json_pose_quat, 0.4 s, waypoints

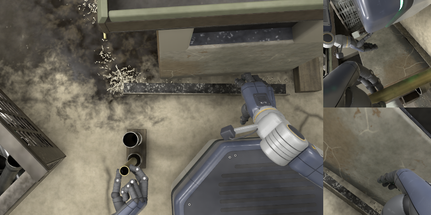R 359 39 227, 0 0 -100, 100 0 0, 96, tips 15 -12 123, 21 106 124, 4 106 125, -13 107 122, -28 104 102. L 188 364 285, 93 17 -33, -18 98 0, 18, tips 13 -31 124, 22 -63 125, 5 -64 125, -10 -43 56, -22 -42 51. Camera 283 262 978, 9 0 -100, -6 -100 -1
{"right": {"position": [0.359, 0.039, 0.227], "rotation": [0.000, -0.707, -0.708, 0.001], "gripper": 0.096, "thumb": [0.015, -0.012, 0.123], "index": [0.021, 0.106, 0.124], "middle": [0.004, 0.106, 0.125], "ring": [-0.013, 0.107, 0.122], "little": [-0.028, 0.104, 0.102]}, "left": {"position": [0.188, 0.364, 0.285], "rotation": [0.576, -0.072, 0.812, 0.054], "gripper": 0.018, "thumb": [0.013, -0.031, 0.124], "index": [0.022, -0.063, 0.125], "middle": [0.005, -0.064, 0.125], "ring": [-0.010, -0.043, 0.056], "little": [-0.022, -0.042, 0.051]}}

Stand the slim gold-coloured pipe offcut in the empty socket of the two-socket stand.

{"left": {"position": [0.188, 0.363, 0.255], "gripper": 0.003, "thumb": [0.018, -0.070, 0.104], "index": [0.020, -0.041, 0.116], "middle": [0.005, -0.044, 0.116], "ring": [-0.010, -0.044, 0.056], "little": [-0.021, -0.041, 0.052]}}
